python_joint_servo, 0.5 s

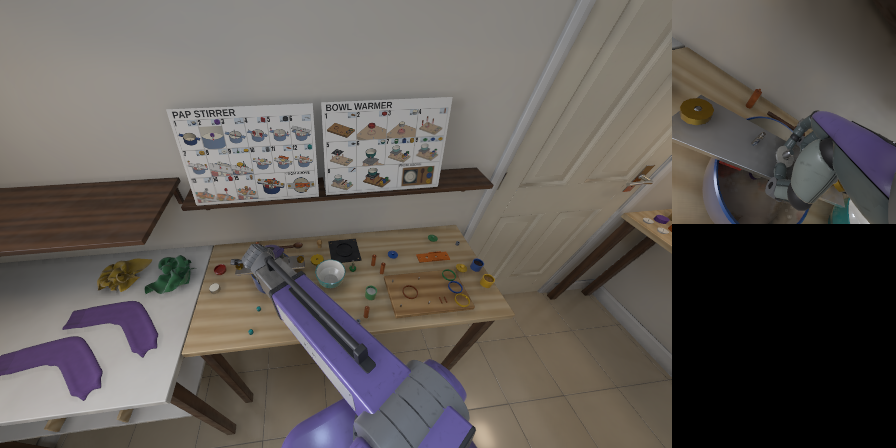R joints -15 77 83 -34 -52 59, 695 96 89, 4 -2 -100, 87 -49 4, 5, tips 19 29 104, 18 66 105, 6 32 73, -8 29 66, -17 31 58. Torso joints 708. Base. Camera 31 136 892, 66 -31 -69, -43 -90 0
arm.servo_j([-0.256, 1.351, 0.083, -0.589, -0.901, 1.032])
arm.gripper.move(0.005)
arm.move_thumb(0.019, 0.029, 0.104)
arm.move_index(0.018, 0.066, 0.105)
arm.move_middle(0.006, 0.032, 0.073)
arm.move_ring(-0.008, 0.029, 0.066)
arm.move_little(-0.017, 0.031, 0.058)
torso.move(0.708)
base.move(0.000, 0.000, 0.000)

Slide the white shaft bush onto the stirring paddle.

arm.gripper.move(0.007)
arm.move_thumb(0.019, 0.028, 0.104)
arm.move_index(0.018, 0.067, 0.105)
arm.move_middle(0.006, 0.032, 0.074)
